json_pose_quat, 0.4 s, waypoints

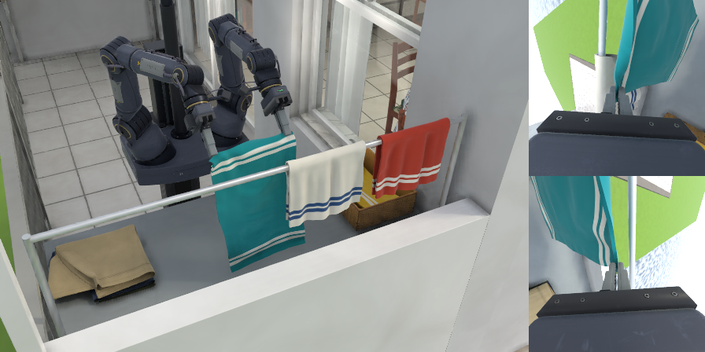R 639 -103 1307, 75 -1 -67, 67 1 75, 3. L 640 121 1308, 75 -1 -67, -67 -1 -75, 4. Base. Camera 1794 -497 2143, -72 34 -60, 43 90 0
{"right": {"position": [0.639, -0.103, 1.307], "rotation": [0.293, 0.645, 0.646, 0.285], "gripper": 0.003}, "left": {"position": [0.640, 0.121, 1.308], "rotation": [0.285, -0.647, 0.643, -0.293], "gripper": 0.004}, "base": [0.000, 0.000, 0.000]}

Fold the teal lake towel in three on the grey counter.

{"right": {"position": [0.639, -0.103, 1.308], "gripper": 0.004}, "left": {"position": [0.639, 0.121, 1.309], "rotation": [0.286, -0.647, 0.643, -0.294], "gripper": 0.001}, "base": [0.000, 0.000, -0.001]}
